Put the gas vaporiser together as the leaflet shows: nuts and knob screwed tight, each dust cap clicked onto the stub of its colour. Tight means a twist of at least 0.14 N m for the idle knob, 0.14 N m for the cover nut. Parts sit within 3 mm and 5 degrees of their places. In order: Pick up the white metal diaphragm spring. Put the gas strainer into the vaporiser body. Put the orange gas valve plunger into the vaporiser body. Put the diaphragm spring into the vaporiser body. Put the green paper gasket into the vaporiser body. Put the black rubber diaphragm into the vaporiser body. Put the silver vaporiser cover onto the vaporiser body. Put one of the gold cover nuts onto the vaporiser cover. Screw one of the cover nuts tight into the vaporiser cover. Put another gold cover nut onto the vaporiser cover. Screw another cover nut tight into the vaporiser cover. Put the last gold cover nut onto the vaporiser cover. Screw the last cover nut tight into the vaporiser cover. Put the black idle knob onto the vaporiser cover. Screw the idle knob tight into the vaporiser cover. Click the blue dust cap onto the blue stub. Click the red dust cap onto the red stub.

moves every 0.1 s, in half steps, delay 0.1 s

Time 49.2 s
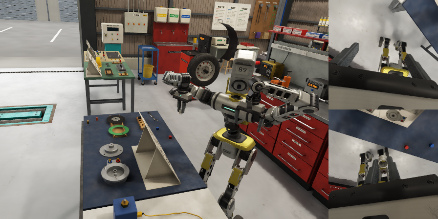C524 R534649581500600500426500568020e515616647 L611633510501600500427500568110e680597512

L498500501 B500500464
B500500459
B500500455
B500500451
R499500503 B500500446
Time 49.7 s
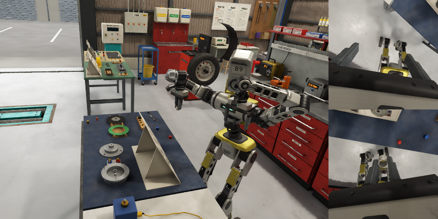C524 R530649595500600500437500577020e521616663 L596633515501600500437500578110e665597507

B500500442
B500500438
B500500434
B500500431
B500500428
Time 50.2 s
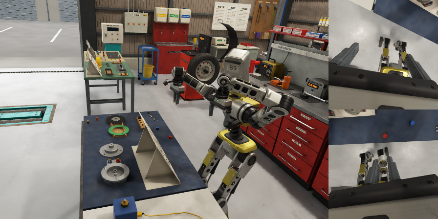C524 R528649618500600500455500589020e534616687 L575633525501600500456501590110e641597502

B500500425
B500500422
L498500501 B500500420
B500500418
B500500416
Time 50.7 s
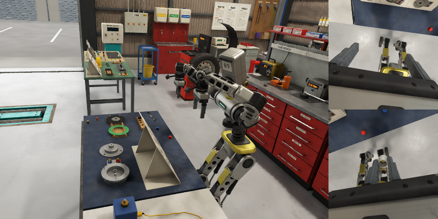C524 R534649648500600500482500598020e559616712 L552633545501600500483501599110e609597505

B500500415
B500500414
B500500413
B500500413
B500500413
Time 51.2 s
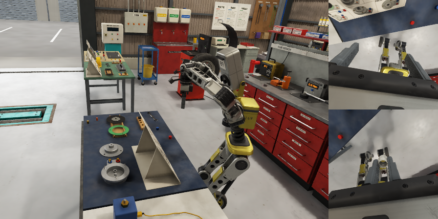C524 R549649677500600500514500599020e594616730 L534633574500600499515501599110e575597518

B500500413
B500500414
B500500415
B500500416
B500500418
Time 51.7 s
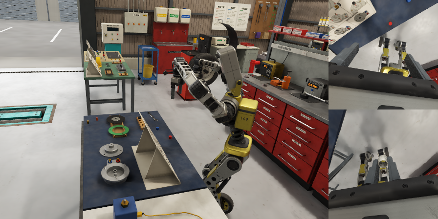C524 R574649700500600500545500589020e633616736 L527633608500600499546501589110e547597541

B500500420
B500500422
B500500424
B500500427
B500500431
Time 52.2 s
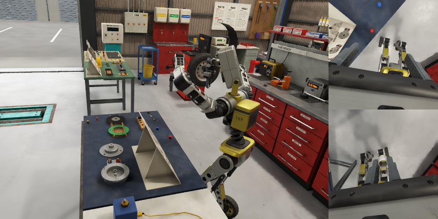C524 R602649714500600500570500572020e669616731 L530633639500600499570501571110e530597570

B500500434
B500500438
B500500441
B500500445
L499500498 B500500450
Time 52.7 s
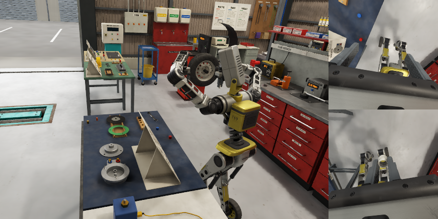C524 R627649718500600500585500553020e696616719 L539633664500600499585501552110e522597596

B500500455
B500500459
B500500463
R498500501 B500500469
B500500474
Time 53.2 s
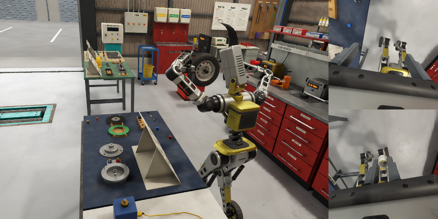C524 R645649718500600500593500538020e713616707 L548633678500600499593501537110e520597615

L499500498 B500500479
B500500484
R499500498 B500500490
B500500495
B502500499
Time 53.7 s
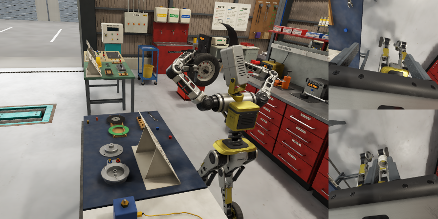C524 R652649717500600500595500531020e719616701 L553633684500600499595501530110e521597623

B507500500
R499500503 B514500500
B521500500
B528500500
B534500500
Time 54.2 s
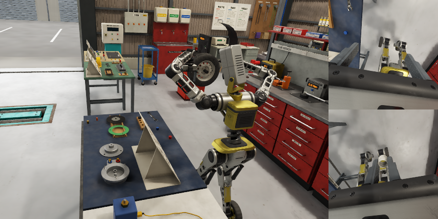C524 R650649722500600500595500531020e717616706 L552633689500600500595500530110e519597628

B540500500
B545500500
B550500500
B555500499
B559500499
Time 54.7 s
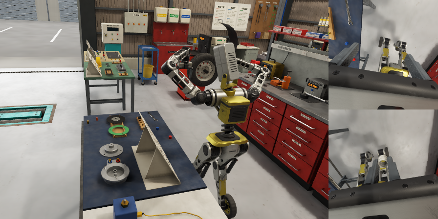C524 R644649743500600500595500531020e711616727 L545633710500600500595500530110e512597649

B563500500
B566500500
B569500500
B571500500
B573500500
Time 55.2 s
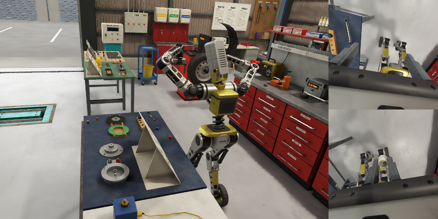C524 R633649776500600500595500531020e700616760 L534633743500600500595500530110e502597682

B573500500
B573500500
B573500499
B572500499
L500500500 B570500500
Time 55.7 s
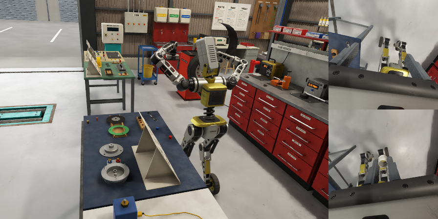C524 R621649813500600500595500531020e688616797 L522633781500600500595500530110e490597720

B568500500
B565500500
B562500500
B558500500
B553500500
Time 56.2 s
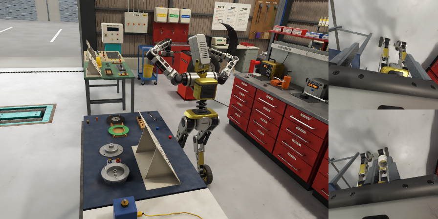C524 R610649848500600500595500531020e677616832 L512633816500600499595501530110e479597755

B548500500
B543500500
B537500499
B531500499
B525500500
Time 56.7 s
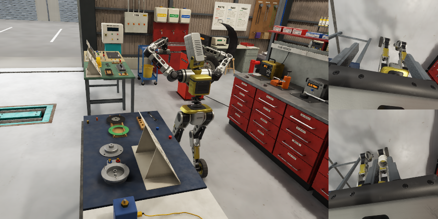C524 R603649872500600500595500530020e670616856 L504633840500600499596500530110e471597779

B518500500
B511500500
B505500500
B504500503
B507500509
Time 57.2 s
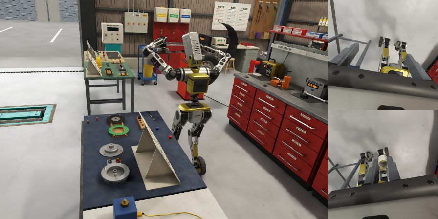C524 R600649880500600500595500530020e667616864 L501633848500600499596500530110e469597787

B513500517
B520500524
L498500501 B526501531
B531501537
B535501543
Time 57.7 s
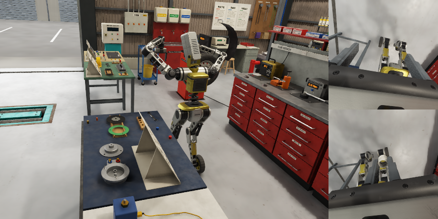C524 R591649889500600500593500537020e658616877 L494633850500600500593501536110e466597787

R498500501 B540502549
R498500501 B545502555
L496502500 B550503561
L497502499 B553503566
R497500499 B556504570
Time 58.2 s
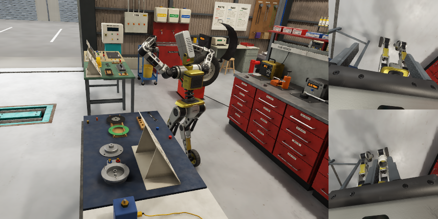C524 R560649909500600500584500554020e629616911 L473633853500600500585500553110e457597785

B559504574
B562504577
B565505579
R500500500500498500500 B567505582
B568505584
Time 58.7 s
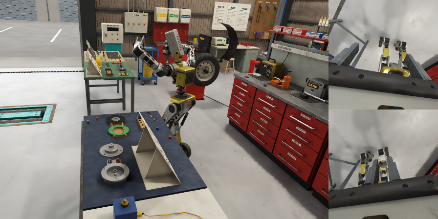C524 R511649928500600500566500575020e576616949 L443633849500600499566501575110e446597780

B568505585
R499500498 B568506584
B568506584
B568505584
B567505583
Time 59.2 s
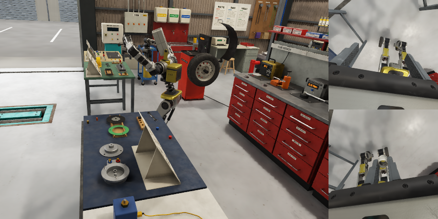C524 R450649931500600499538500592020e506616971 L411633835500600499540500592110e436597770

B565505580
B562504577
B559504574
B557504570
B554503566
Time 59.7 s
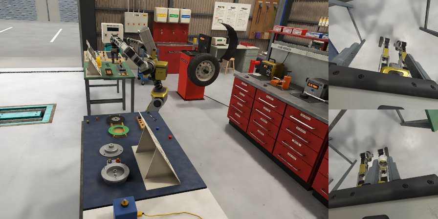C524 R396649917500600500509500600020e437616972 L386633814500600500511500599110e429597759

R500500500 B549502561
B545502556
B541502550
B536502544
B530501538
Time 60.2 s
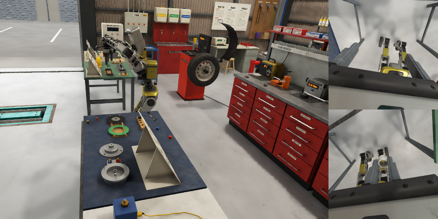C524 R359649896500600500487500599020e387616959 L372633793500600500489500599110e426597750

R503498501 B525501532
R504498503 L501498502 B520500525
B514500517
R501500502500502500500 L499500503 B508500510
B504500504
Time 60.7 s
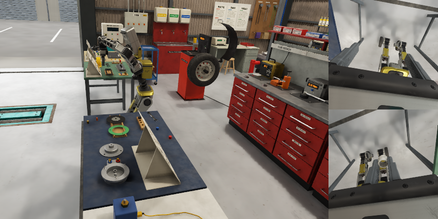C524 R343649883500600500476500597020e364616949 L367633782500600500478500598110e426597745

B506500500
B512500499
B521500500
B530500500
B538500500
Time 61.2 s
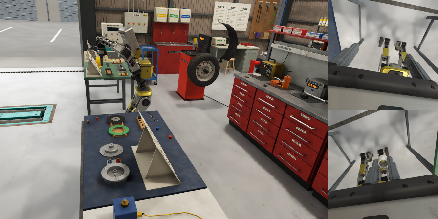C524 R338649882500600500476500597020e358616947 L363633781500600500477500597110e421597744

B544500500
B550500500
B556500500
B561500499
B564500499
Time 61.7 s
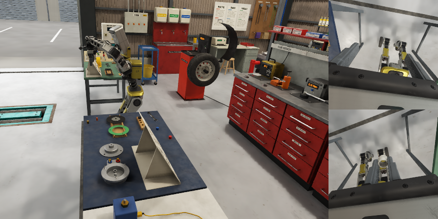C524 R314649876500600500476500597020e334616942 L339633775500600500477500597110e397597738

B567500500
B570500500
B571500499
B571500499
B571500500
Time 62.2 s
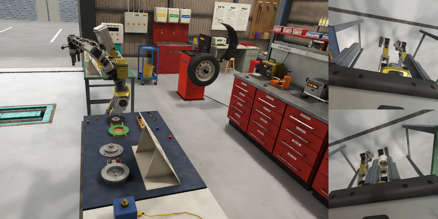C524 R278649868500600500477500597020e299616933 L302633767500600500478500597110e361597730

B570500500
B567500499
B563500499
B559500500
B554500500
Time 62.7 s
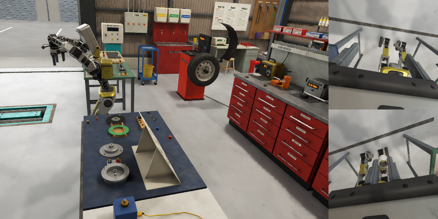C524 R242649859501600500477500597020e263616925 L266633758501600500478500597110e325597721

B548500500
B541500499
B534500500
B527500500
B519500500
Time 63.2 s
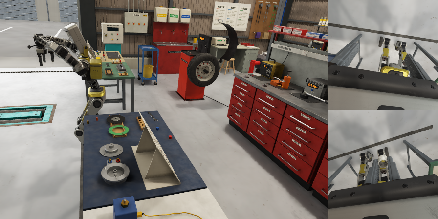C524 R218649854501600500477500597020e239616919 L242633753501600500478500598110e301597716

B511500500
hold
B504500505
B509500511
B516500518
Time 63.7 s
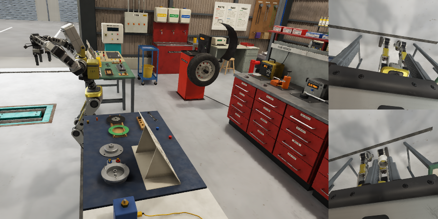C524 R212649852500600500476500597020e233616918 L237633751500600500477501597110e295597714

B522500525
L499500498 B527501532
L501500497 B532501538
B537501543
B542502549
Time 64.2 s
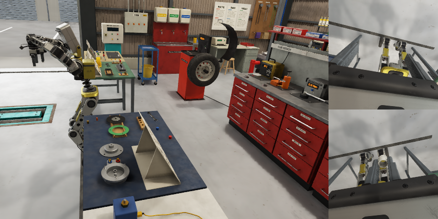C524 R198649839500600500467500594020e212616906 L233633741500600500468500595110e295597710

B547503555
B551503560
R500500496 B554503564
R499500498 L500500500 B558503568
B561504572
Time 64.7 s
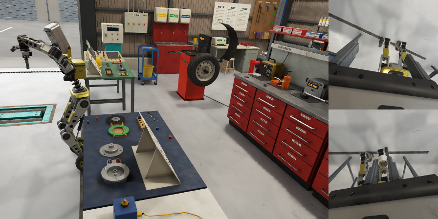C524 R174649806500600500448500585020e173616874 L228633717500600500448500586110e296597700

B564505576
B567505579
B569505581
B570505583
L502500499 B571506585
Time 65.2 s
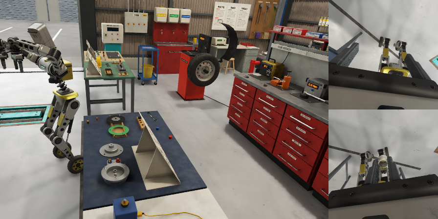C524 R152649754501600500426500567020e132616820 L230633685500600500426500568110e299597687

B572506585
B572506585
R502500499 B572505585
B571505585
B570505583
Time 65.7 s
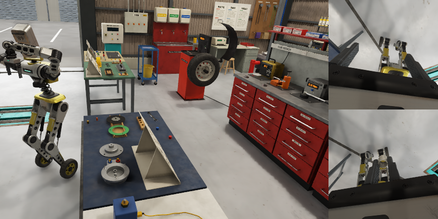C524 R147649692500600500408500540020e108616748 L243633651501600500409500541110e308597675

B568506581
B566505578
B564505576
B561504572
B558503568
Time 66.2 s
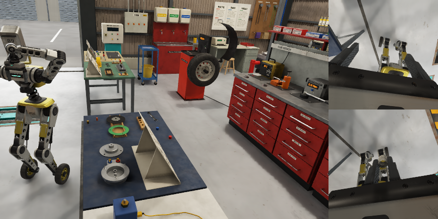C524 R161649635500600501401500511020e106616677 L264633624500600500401500512110e319597667

B554503564
B550503560
L500500500 B546502554
B541502549
B536502543
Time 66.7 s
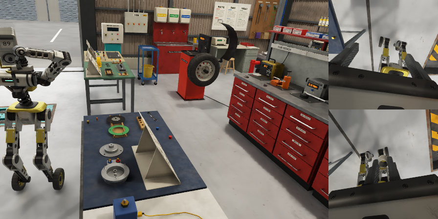C524 R183649595500600501401500487020e120616623 L286633609500600500401500488110e329597663

B531501537
R499498503 B526500531
R496500502 B521500524
L498500501 B515500518
R498500501 L498500501 B509500511
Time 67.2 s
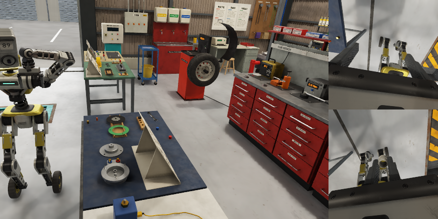C524 R198649575500600501403500474020e132616595 L299633602500600500403500475110e335597662

B504500505
B508500500
B519500499
B534500500
B546500500
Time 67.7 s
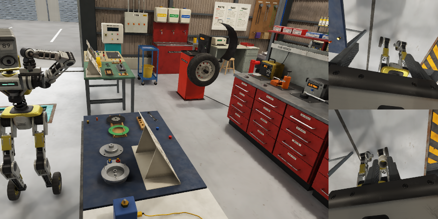C524 R201649570500600500404500473020e135616587 L301632599501600500404501474110e336597658

B555500500
B560500500
B562500500
B561500500
B556500500
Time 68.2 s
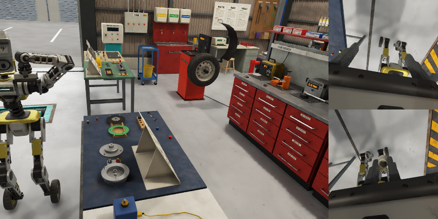C524 R210649541500600500404500473020e143616559 L310633570500600500404500473110e344597630

B548500500
B537500499
B524500500
B510500500
hold
